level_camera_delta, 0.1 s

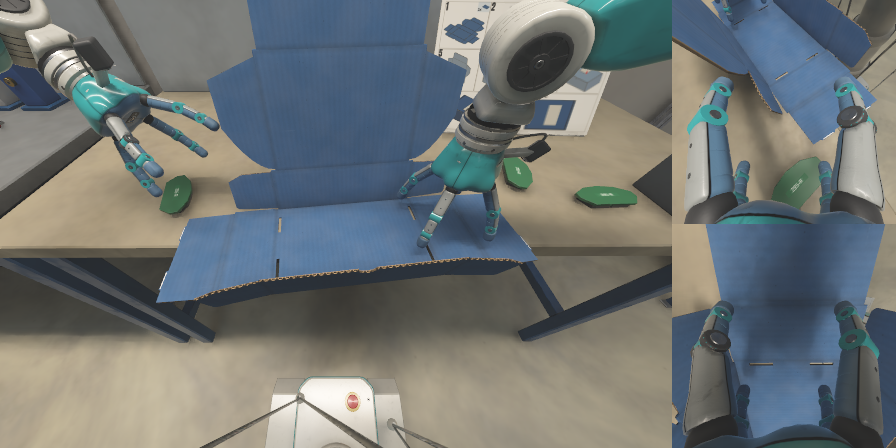R 174 269 250, 1 100 0, -62 0 -78, 126, tips 0 -73 123, 73 0 123, 0 73 123, -72 0 123. L -239 202 300, 66 71 -23, 12 -41 -91, 126, tips 0 73 123, 73 0 123, 0 -72 123, -73 0 123. Base. Head 0 50. Camera 1105, 0 77 64, 100 0 0

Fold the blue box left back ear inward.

R479501497t500501500i499500500m500500500r500500500 L498505497507511507500t500500500i500500500m500500500r500500500 B500500500
